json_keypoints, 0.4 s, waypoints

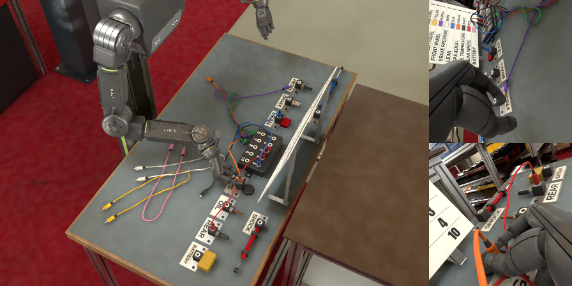R 520 -251 43, 90 16 -40, 17 -99 -3, 2, tips 15 30 104, 13 51 107, 5 38 53, -8 36 47, -18 35 43. L 343 384 143, 32 12 -94, -37 93 0, 12, tips 12 -22 105, 13 -57 105, 5 -37 62, -8 -34 55, -18 -33 50. Base. Camera 902 -1080 1381, -31 54 -78, 89 46 -3
{"right": {"points": [411.9, -270.8, 91.5, 518.2, -240.3, 43.6, 521.8, -262.1, 42.9], "thumb": [14.6, 29.7, 104.3], "index": [13.2, 50.7, 106.7], "middle": [5.3, 38.2, 53.1], "ring": [-8.1, 35.7, 47.4], "little": [-18.4, 35.1, 42.7]}, "left": {"points": [304.8, 368.6, 256.0, 337.7, 398.2, 143.3, 349.3, 368.8, 143.4], "thumb": [12.4, -22.5, 104.7], "index": [12.9, -56.5, 105.4], "middle": [5.4, -36.8, 62.5], "ring": [-8.4, -33.7, 55.3], "little": [-18.0, -32.7, 50.0]}, "base": [0.0, 0.0, 0.000]}

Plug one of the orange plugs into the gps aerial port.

{"right": {"points": [402.8, -272.0, 93.8, 508.4, -238.2, 45.6, 513.0, -265.8, 44.6], "thumb": [14.4, 24.2, 104.3], "index": [13.3, 55.5, 105.7], "middle": [5.3, 38.2, 53.0], "ring": [-8.1, 35.8, 47.3], "little": [-18.2, 35.2, 42.6]}, "left": {"points": [305.6, 368.5, 255.9, 338.3, 398.4, 143.2, 350.0, 368.5, 143.2], "thumb": [12.4, -22.5, 104.6], "index": [12.3, -57.4, 105.5], "middle": [5.6, -36.8, 62.3], "ring": [-7.9, -33.7, 55.0], "little": [-17.9, -32.7, 50.1]}, "base": [-0.1, 0.2, 0.000]}
